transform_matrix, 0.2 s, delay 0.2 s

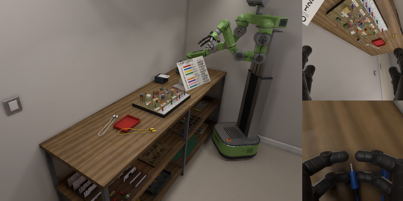R 649 -432 14, 58 32 -74, 49 -87 0, 8, tips 18 -13 131, 18 11 131, -18 14 131, -18 -12 131. L 559 120 473, 70 13 -71, -18 98 0, 126, tips 18 74 147, 18 -74 147, -18 -74 146, -18 74 147. Base. Camera 1211 1965 921, -8 -88 -47, -100 10 0
right matrix: 0.650 0.486 0.584 0.649 0.362 -0.874 0.325 -0.432 0.668 0.001 -0.744 0.014; gripper: 0.008; thumb: 0.018 -0.013 0.131; index: 0.018 0.011 0.131; middle: -0.018 0.014 0.131; ring: -0.018 -0.012 0.131
left matrix: -0.697 -0.176 0.695 0.559 -0.124 0.984 0.125 0.120 -0.707 0.001 -0.708 0.473; gripper: 0.126; thumb: 0.018 0.074 0.147; index: 0.018 -0.074 0.147; middle: -0.018 -0.074 0.146; ring: -0.018 0.074 0.147
base: 0.000 0.000 0.000

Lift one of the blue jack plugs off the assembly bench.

right matrix: 0.649 0.486 0.585 0.649 0.361 -0.874 0.325 -0.431 0.669 0.000 -0.743 0.013; gripper: 0.000; thumb: 0.018 -0.007 0.131; index: 0.018 0.004 0.131; middle: -0.018 0.013 0.131; ring: -0.018 -0.011 0.131
left matrix: -0.696 -0.176 0.696 0.559 -0.124 0.984 0.124 0.120 -0.707 0.000 -0.707 0.473; thumb: 0.018 0.074 0.146; index: 0.018 -0.074 0.146; middle: -0.018 -0.074 0.147; ring: -0.018 0.074 0.146
